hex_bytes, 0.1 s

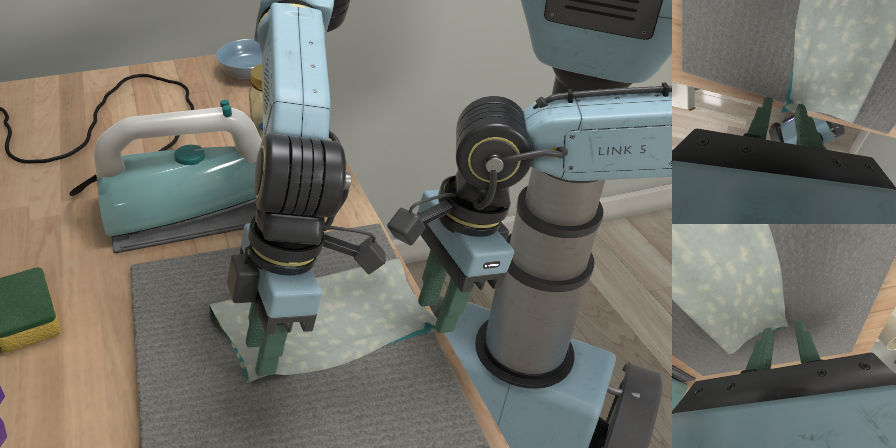R -75 565 491, -21 97 -11, 33 -4 -94, 31. L 113 566 551, -16 98 -7, -34 1 94, 32. Camera 618, 0 63 78, 100 0 0

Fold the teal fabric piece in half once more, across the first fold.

8547C07A079E82D95E9888018097D17FE7E98BB9AA
